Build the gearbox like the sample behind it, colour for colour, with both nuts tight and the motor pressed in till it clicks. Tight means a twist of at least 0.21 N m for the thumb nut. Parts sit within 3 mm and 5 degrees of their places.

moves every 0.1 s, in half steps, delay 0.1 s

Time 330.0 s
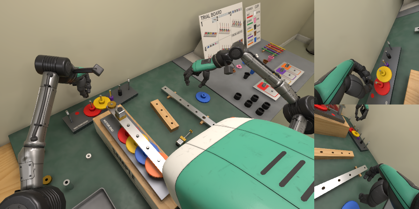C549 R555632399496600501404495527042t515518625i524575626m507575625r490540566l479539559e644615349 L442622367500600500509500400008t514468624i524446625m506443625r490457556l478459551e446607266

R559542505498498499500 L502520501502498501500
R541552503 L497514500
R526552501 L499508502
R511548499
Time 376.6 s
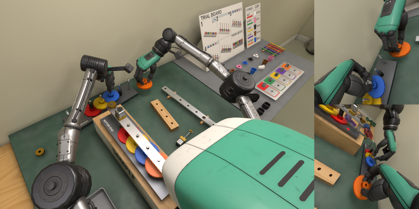C549 R497635403496600498412495452017t515533625i524564625m507566625r490542558l478541553e581605367 L460632385500600502510502401007t515468625i524449625m506442626r490458557l478459552e457607279

hold
L500502500
hold
L501504498
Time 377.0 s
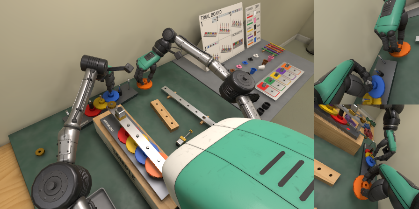C549 R497635403496600498412495452017t515533625i524564625m507566625r490542558l478541553e581605367 L460632385500600502510502401007t515468625i524449625m506442626r490458557l478459552e457607279

L501506498t501490497m500508496l501500499
L500506500r500499499
L500508500
R500500500 L500508500
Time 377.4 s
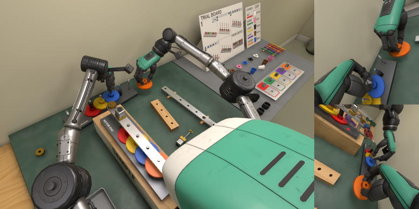C549 R497635403496600498412495452017t515533625i524564625m507566625r490542558l478541553e581605367 L460632385500600502510502401007t515468625i524449625m507443625r490457557l478459551e456608279

hold
hold
L500504500
L500500500
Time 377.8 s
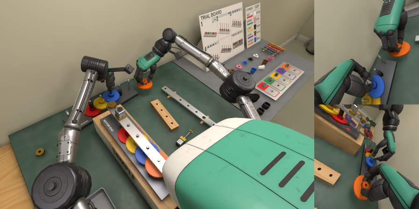C549 R497635403496600498412495452017t515533625i524564625m507566625r490542558l478541553e581605367 L460633385500600503510503401007t516468625i524449625m507443625r490457556l479459551e456608279

L499496502
L500492500
L501490498t499491498
L500488497t498492498m499506498r500500501l500500501
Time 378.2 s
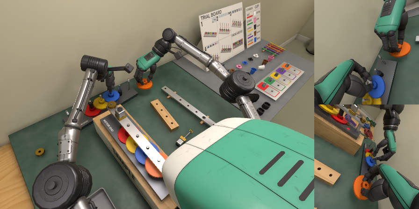C549 R497635403496600498412495452017t515533625i524564625m507566625r490542558l478541553e581605367 L460632386500600502510502401007t516468625i524449625m507443625r490457556l479459551e457607279

L498490499r500501501
hold
Lm500507497r500501501l500501501
hold
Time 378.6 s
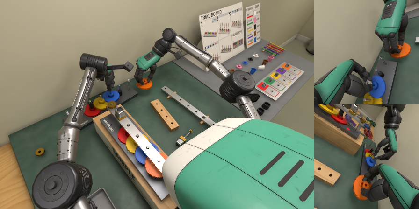C549 R497635403496600498412495452017t515533625i524564625m507566625r490542558l478541553e581605367 L460630385500600502510502401008t515468625i524449625m506442626r490458557l478459552e457607280

hold
L501498498496500505500
L503498500494500510500
L505498504492500516500
